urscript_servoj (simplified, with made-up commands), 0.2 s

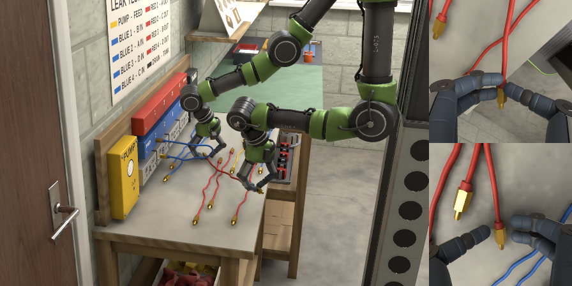R joints -12 28 38 -11 -101 -18, 531 -142 865, 5 4 -100, 85 52 6, 24, tips 0 -21 130, 12 20 131, -12 20 131. L joints -13 -14 101 22 -112 54, 318 151 922, 5 16 -99, -82 -56 -14, 3, tips 0 12 127, 12 -6 130, -12 -10 132. Torso joints 837. Base. Camera 184 1411 1614, 18 -90 -40, -98 -21 2
right: servoj([-0.2119, 0.4936, 0.6619, -0.1966, -1.7600, -0.3109])
right: rq_move(206)
right: set_thumb([0.000, -0.021, 0.130])
right: set_index([0.012, 0.020, 0.131])
right: set_middle([-0.012, 0.020, 0.131])
left: servoj([-0.2334, -0.2385, 1.7665, 0.3779, -1.9579, 0.9470])
left: rq_move(250)
left: set_thumb([0.000, 0.012, 0.127])
left: set_index([0.012, -0.006, 0.130])
left: set_middle([-0.012, -0.010, 0.132])
set_torso([0.837])
set_base([0.000, 0.000, 0.0000])

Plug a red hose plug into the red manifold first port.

right: servoj([-0.2105, 0.5264, 0.5726, -0.1945, -1.7023, -0.3001])
right: set_thumb([0.000, -0.022, 0.130])
right: set_middle([-0.012, 0.020, 0.130])
left: rq_move(255)
left: set_thumb([0.000, 0.005, 0.124])
left: set_index([0.012, 0.002, 0.125])
left: set_middle([-0.012, -0.001, 0.126])
set_base([0.000, 0.000, -0.0001])
